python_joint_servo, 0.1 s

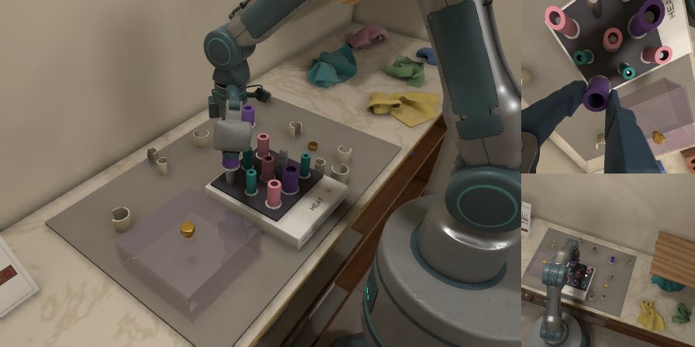R joints 10 23 110 2 46 -37, 525 -82 161, 2 2 -100, -43 90 1, 35. Torso joints 151. Camera 239 601 727, 23 -73 -65, -95 -31 1
arm.servo_j([0.177, 0.394, 1.924, 0.039, 0.803, -0.648])
arm.gripper.move(0.035)
torso.move(0.151)

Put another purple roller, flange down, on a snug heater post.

arm.servo_j([0.179, 0.435, 1.949, 0.047, 0.736, -0.657])
arm.gripper.move(0.025)
